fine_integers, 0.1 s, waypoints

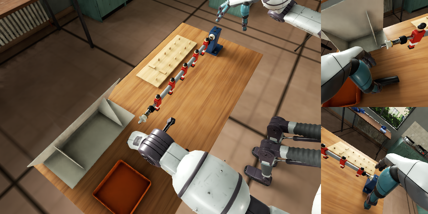R 690 -75 1064, 0 0 -100, 100 0 0, 119, tips 21 -14 152, 30 130 154, 6 130 155. L 689 655 889, -16 -23 -96, -96 -18 20, 71, tips 22 -13 153, 33 -104 154, 9 -104 154. Camera 502 851 1619, 30 -45 -84, -82 -57 1
68951,-7536,106358,-22204,-22204,3,11900,2126,-1355,15192,2995,12957,15361,573,13025,15452,68948,65517,88876,22153,-18050,285,7066,2169,-1285,15299,3327,-10358,15443,888,-10424,15431

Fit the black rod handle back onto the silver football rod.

68943,-7542,106369,-22214,-22210,3,11900,2124,-1353,15192,2996,12954,15362,572,13022,15453,68262,65722,88450,22210,-19394,237,7066,2178,-1253,15300,3335,-10323,15444,892,-10365,15427
